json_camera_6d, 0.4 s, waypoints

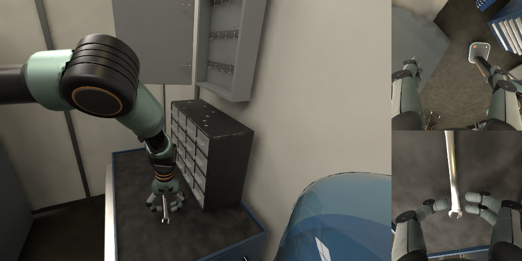R -104 283 656, -3 91 42, 97 -7 22, 28, tips 0 -23 130, 12 22 131, -12 22 131. L -1044 -384 712, -5 91 42, 93 19 -32, 126, tips 0 75 145, 12 -74 147, -12 -74 147. Camera 547, 5 -91 -42
{"right": {"position": [-0.104, 0.283, 0.656], "rotation": [-0.226, -0.416, 0.881, 0.974, -0.071, 0.217], "gripper": 0.028, "thumb": [0.000, -0.023, 0.130], "index": [0.012, 0.022, 0.131], "middle": [-0.012, 0.022, 0.131]}, "left": {"position": [-1.044, -0.384, 0.712], "rotation": [0.367, -0.370, 0.853, 0.929, 0.194, -0.315], "gripper": 0.126, "thumb": [0.000, 0.075, 0.145], "index": [0.012, -0.074, 0.147], "middle": [-0.012, -0.074, 0.147]}}

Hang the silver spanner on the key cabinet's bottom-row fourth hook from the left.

{"right": {"position": [-0.113, 0.265, 0.692], "rotation": [-0.220, -0.414, 0.883, 0.975, -0.053, 0.218], "gripper": 0.028, "thumb": [0.000, -0.023, 0.130], "index": [0.012, 0.022, 0.131], "middle": [-0.012, 0.022, 0.131]}, "left": {"position": [-1.045, -0.385, 0.716], "rotation": [0.368, -0.369, 0.854, 0.929, 0.193, -0.317], "gripper": 0.126, "thumb": [0.000, 0.075, 0.145], "index": [0.012, -0.074, 0.147], "middle": [-0.012, -0.074, 0.147]}}
